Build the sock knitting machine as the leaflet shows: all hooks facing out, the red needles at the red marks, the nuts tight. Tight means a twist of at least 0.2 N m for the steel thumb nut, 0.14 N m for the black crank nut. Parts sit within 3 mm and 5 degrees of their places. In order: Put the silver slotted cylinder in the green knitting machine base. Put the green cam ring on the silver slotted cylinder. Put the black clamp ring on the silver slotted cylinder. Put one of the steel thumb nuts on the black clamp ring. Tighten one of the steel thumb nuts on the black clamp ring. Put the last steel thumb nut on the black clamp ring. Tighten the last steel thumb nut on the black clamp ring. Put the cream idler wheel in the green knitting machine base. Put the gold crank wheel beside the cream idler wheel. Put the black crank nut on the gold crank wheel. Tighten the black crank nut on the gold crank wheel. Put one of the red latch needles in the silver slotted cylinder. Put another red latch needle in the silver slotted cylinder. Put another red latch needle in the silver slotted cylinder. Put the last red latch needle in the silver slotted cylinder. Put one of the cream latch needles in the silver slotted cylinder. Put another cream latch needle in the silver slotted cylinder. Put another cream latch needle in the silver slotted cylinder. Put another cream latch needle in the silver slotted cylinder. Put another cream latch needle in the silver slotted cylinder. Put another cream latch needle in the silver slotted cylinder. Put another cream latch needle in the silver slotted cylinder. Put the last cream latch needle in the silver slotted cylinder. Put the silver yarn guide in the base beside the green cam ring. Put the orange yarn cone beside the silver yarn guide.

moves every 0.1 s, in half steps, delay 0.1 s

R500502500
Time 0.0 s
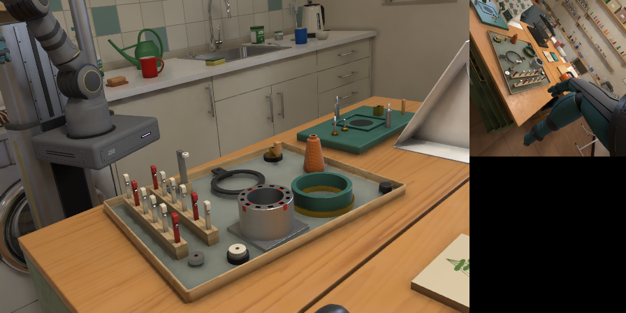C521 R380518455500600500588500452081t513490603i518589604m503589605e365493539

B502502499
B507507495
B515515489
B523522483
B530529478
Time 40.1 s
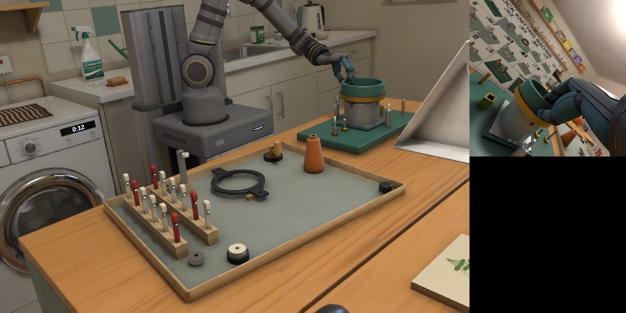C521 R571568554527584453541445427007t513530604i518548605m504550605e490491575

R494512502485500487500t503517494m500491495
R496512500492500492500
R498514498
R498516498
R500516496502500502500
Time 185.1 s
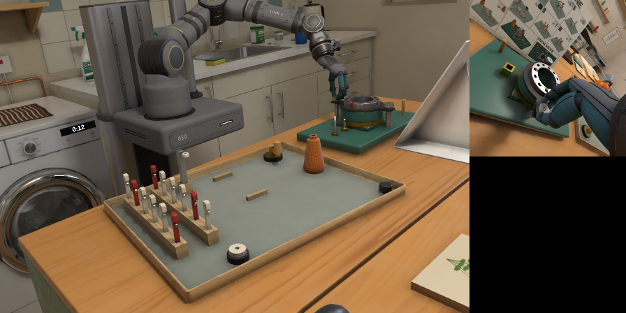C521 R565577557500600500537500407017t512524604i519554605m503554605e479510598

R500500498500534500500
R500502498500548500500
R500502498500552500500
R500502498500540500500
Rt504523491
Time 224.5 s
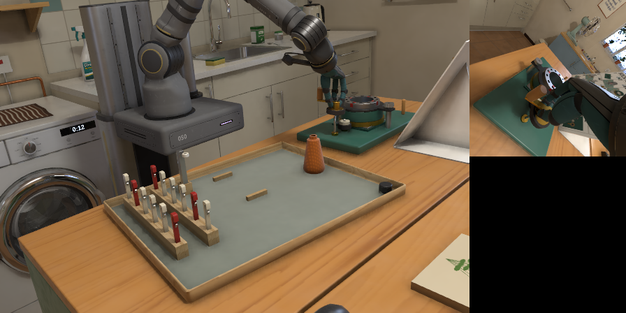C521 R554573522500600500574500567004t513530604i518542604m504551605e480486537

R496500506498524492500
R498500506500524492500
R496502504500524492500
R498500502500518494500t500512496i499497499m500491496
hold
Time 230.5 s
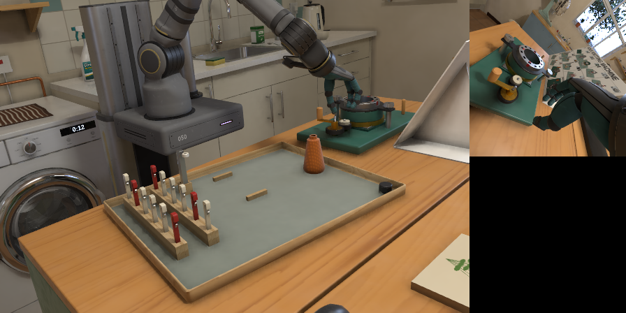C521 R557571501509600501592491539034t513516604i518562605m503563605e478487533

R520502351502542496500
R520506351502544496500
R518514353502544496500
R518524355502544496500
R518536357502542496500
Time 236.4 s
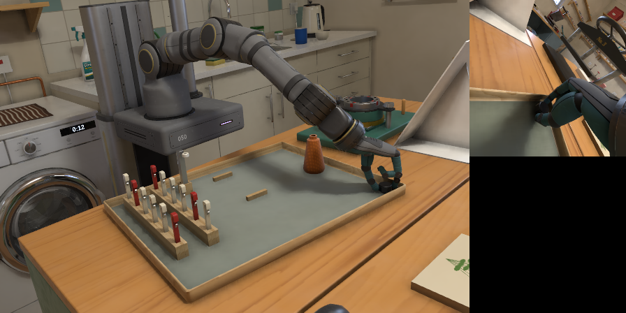C521 R564596445515599498597485482012t512522605i513557606m505536562e488525506

hold
Ri501490497m500500497
Rt501511497m500500497
hold
Rm500500497
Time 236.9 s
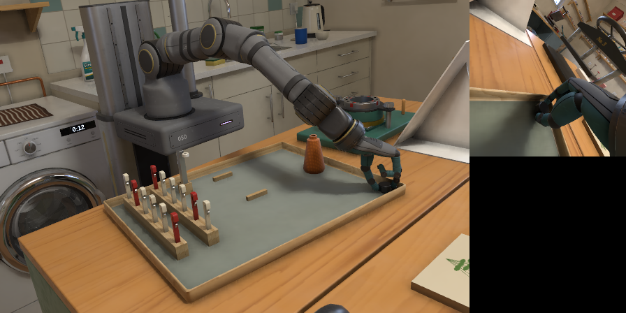C521 R564596445514599498597485482011t512522604i513555605m505536558e488525506

hold
hold
R500478500500498500500m500500498
R500454504500494502500
R497424518498482502500e501458512
R494408536498466504500e497450518
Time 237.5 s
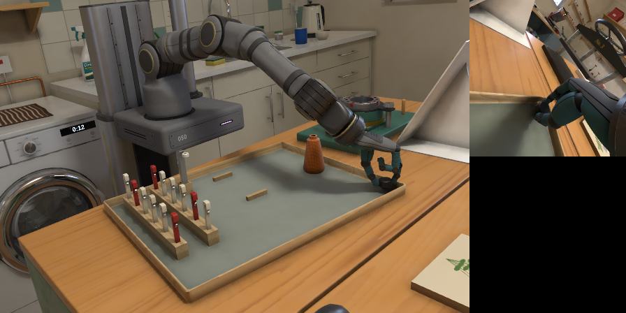C521 R564592445514599498598486484011t512523604i512556605m506537554e488524507

R490406567498446504500m500501499
R485412593498432506500
R484430613496422506500
R483446621498418506500
R485464623498416506500
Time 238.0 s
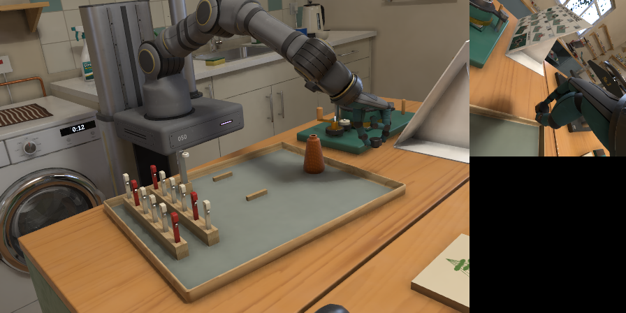C521 R562575460511599500597489522011t512523604i512556605m506537553e487513511

R485476623500414506500
R487486623500414506500
R485492621502414506500
R485498623502414504500
R483502625504414504500e522502535
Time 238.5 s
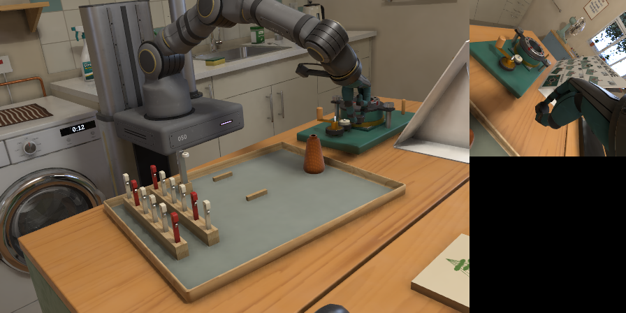C521 R560571483506600504571492570011t512523604i512556605m506537553e488508516

R481506633504416502500
R480508639504416502500
R480512639504424502500
R481514633504432502500
R486520605504450502500
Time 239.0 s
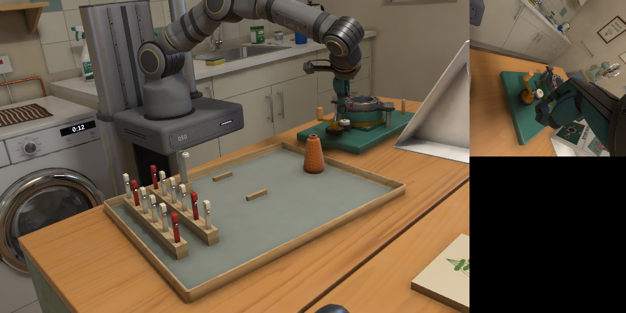C521 R557572509502600508524492597011t512523604i512556605m506537553e492506523

R490524571504466500500
R494522538
hold
hold
hold
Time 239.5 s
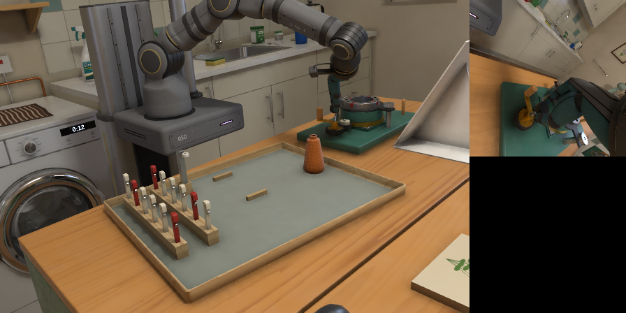C521 R555575521500599510505490599011t512523604i512556605m506537553e494505528

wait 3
R502504500498500504500
R502508500498500506500
hold
R500510500
R498514500
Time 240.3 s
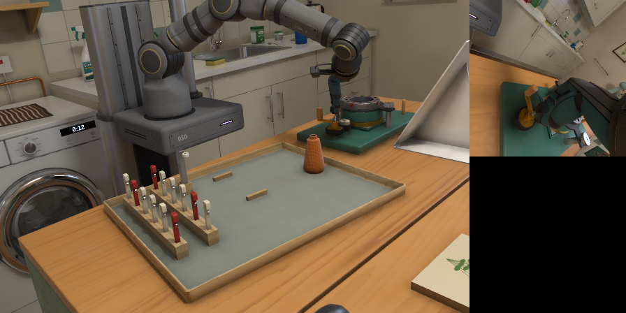C521 R556576521498600510505490599011t512523604i512556605m506537553e495506528

R498520500
R498520498
hold
hold
hold
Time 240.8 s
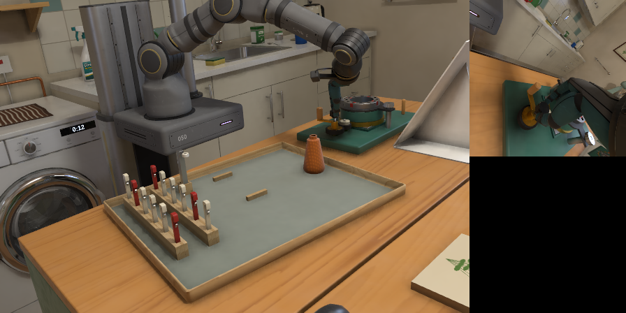C521 R555579521497599510506490599011t512523604i512556605m506537553e495508528

hold
R500506500
R500510500
R500512500
R500508500500506500500
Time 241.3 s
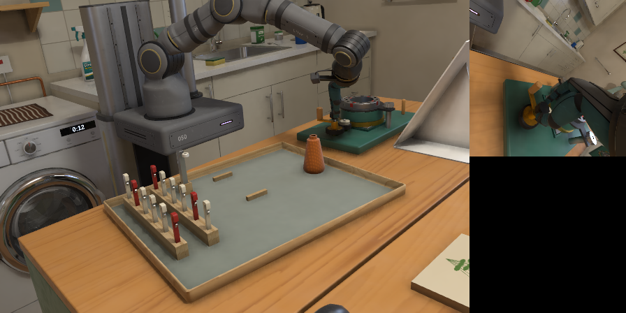C521 R555580521497599510506490599011t512523604i512556605m506537553e495508528

R498504500500542500500
R498504500500584500500e459428522
R498504500500618500500
R498504498500634500500
R498504498500640500500
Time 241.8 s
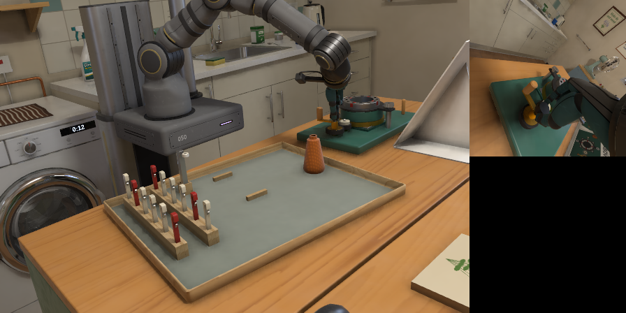C521 R555580521502600510546490589012t512522604i513554604m506537553e491500530

R498504498500644500500
R498504500500644500500
R496504500500638500500t500509498i501495499
R494504498500600502500t500504500i500499500
R494504498500560502500t501501500i500501500
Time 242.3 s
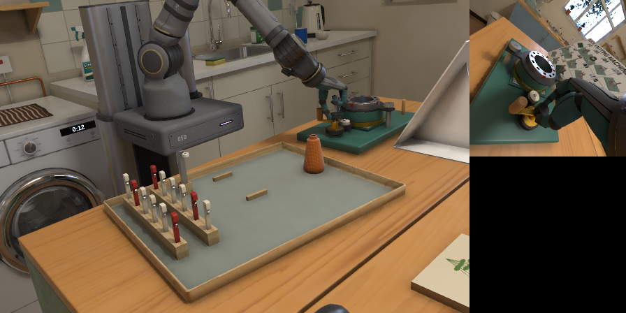C521 R556580521510599505598490515012t511520604i513553604m506537553e477484539

Rt502499500i500502500
Rt501498500i500501500
R500502498500502500500t501497500i500502500
R500502500t500495500i500504500m500500502
Ri500506500m500499505
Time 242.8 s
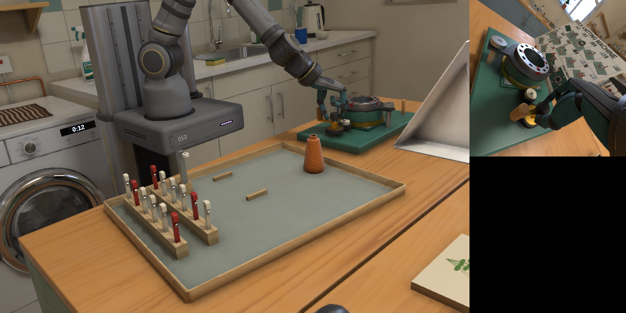C521 R555580521509600503600491498016t512519604i513558605m506537553e474482541

Rm500500505
Rt501498500m500500505
Rt501499500m500500505
hold
hold
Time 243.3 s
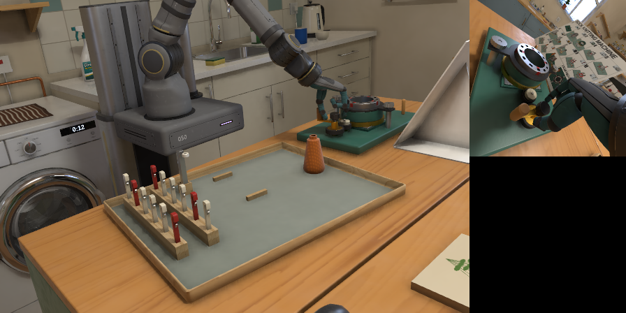C521 R555580521509600503600491498022t513515604i513563605m506537560e474482541

R502498500498486504500m500500501e508502506
R502492500495470510500
R502490500493460514500
R500490500493458516500
R498496498495470512500
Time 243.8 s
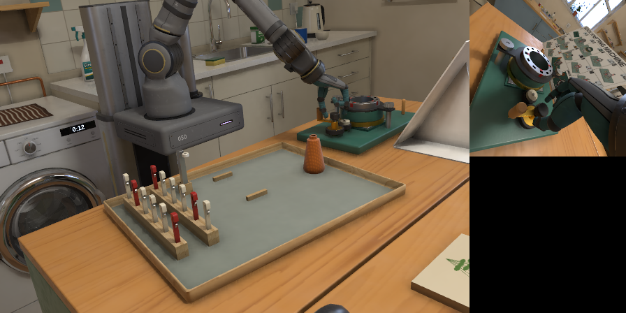C521 R555579521505600502599495512022t513515604i513563605m505537562e475483542

R498498498
hold
hold
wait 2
Ri500502501m500500501
Rt500494501i501508501m499501510
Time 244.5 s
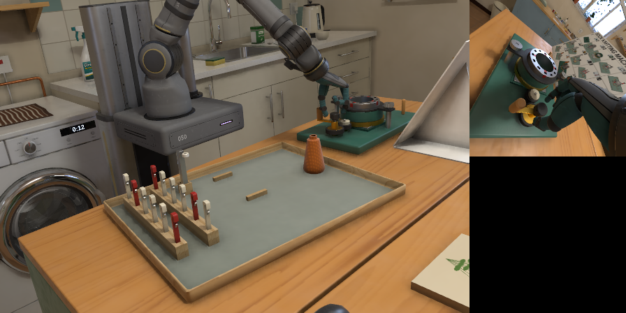C521 R555578521500600500597500523022t513515604i513563605m505537562e477483542

Rt500485501i503514501m498508527
Rt500478499i504520499m498531539
Rt500480498i504518498m499550532
Rm500538517
Rm501523502
